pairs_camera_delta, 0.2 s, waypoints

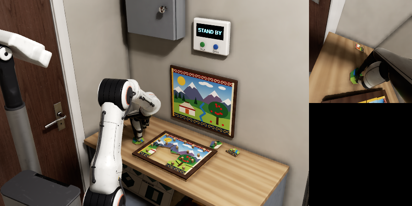R -87 173 1732, 3 88 48, -38 -44 82, 0, tips 21 50 176, 23 79 178, 9 61 104, -14 57 92, -30 55 83. Base. Camera 952, -5 -89 -45

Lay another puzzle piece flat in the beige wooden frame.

position x=-1 y=-2 z=-1 grip=+1 thumb thumb_x=+0 thumb_y=+6 thumb_z=-2 index index_x=+1 index_y=-8 index_z=-2 middle middle_x=+0 middle_y=+0 middle_z=-5 ring ring_x=+0 ring_y=+0 ring_z=-4 little little_x=+1 little_y=+1 little_z=-4
